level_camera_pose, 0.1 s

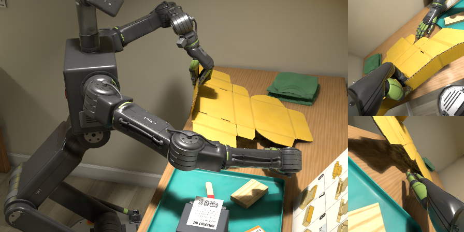R 301 908 1152, 1 98 21, 5 -21 98, 29, tips 55 104 74, 27 143 97, 4 153 102, -18 145 97, -40 123 85. L 73 711 1451, -23 97 4, -96 -23 15, 0, tips 15 -38 124, 22 -50 126, 4 -50 125, -12 -48 121, -28 -49 110. Base. Camera 1732, -1 50 86, 100 2 0
R575727538501598521505479598029t500500500i500500500m500500500r500500500l500500500 L518678613477597504404477515000t500500500i500500500m500500500r500500500l500500500 B500500500

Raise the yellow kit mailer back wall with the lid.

R574729539501598521505479598030i500500501 L518677613477597503404477514000t498478490i498513495m500504498r501504498
